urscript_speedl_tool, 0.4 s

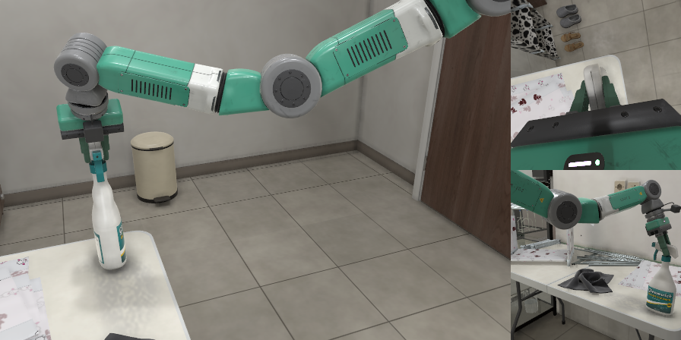R -320 363 884, -15 91 40, 93 -1 36, 24. Base. Camera 1351, 0 41 91, 100 0 0

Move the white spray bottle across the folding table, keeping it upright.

speedl(in_tool([-0.002, -0.001, 0.007, 0.00, 0.00, 0.00]), a=5)
rq_move(255)
set_base([0.000, 0.000, 0.000])
